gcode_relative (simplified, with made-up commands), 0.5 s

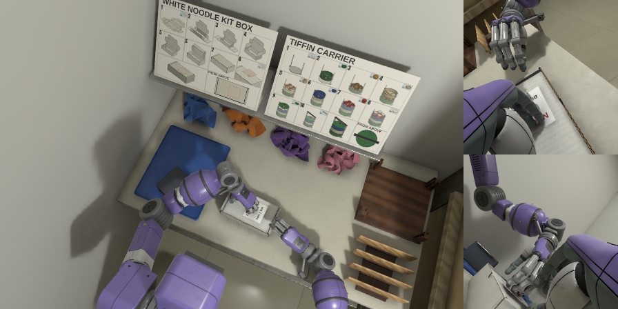R 501 -111 892, 35 76 -55, 2 58 82, 20, tips 15 29 124, 21 64 125, 4 64 125, -12 64 122. L 522 45 881, -8 16 -98, 3 99 16, 60, tips 15 -9 124, 21 -84 126, 4 -85 125, -12 -85 121. Base. Camera 157 -100 2332, 35 17 -92, 43 -90 -1

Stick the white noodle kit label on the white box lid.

T1 G91 G1 X11.7 Y-27.8 Z-35.1 A-9.1 B11.5 C9.3 S20.3
T2 G91 G1 X0.0 Y0.0 Z0.0 A0.0 B0.0 C0.0 S62.7
T2 M100 (middle) -0.3 -0.3 1.1
